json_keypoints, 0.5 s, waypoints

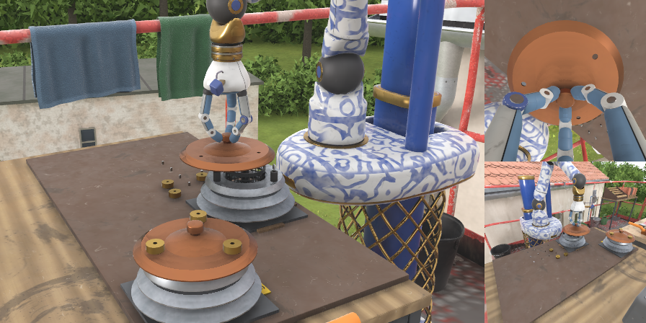R 426 112 988, 1 1 -100, 33 -94 -1, 18, tips 0 -16 146, 14 9 146, -15 9 146. Base. Camera 955 1092 1361, -46 -81 -36, -87 50 0
{"arm": {"points": [425.3, 110.4, 1107.9, 419.8, 129.6, 988.1, 432.5, 93.8, 987.8], "thumb": [0.0, -16.4, 146.1], "index": [14.4, 8.6, 146.3], "middle": [-15.4, 9.1, 146.3]}, "base": [0.0, 0.0, 0.000]}

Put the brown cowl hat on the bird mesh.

{"arm": {"points": [384.7, 111.2, 1094.9, 382.6, 124.2, 975.1, 385.9, 101.4, 974.8], "thumb": [0.0, 4.3, 134.6], "index": [-10.7, -6.3, 128.9], "middle": [10.0, -6.0, 128.7]}, "base": [0.0, -0.1, 0.000]}
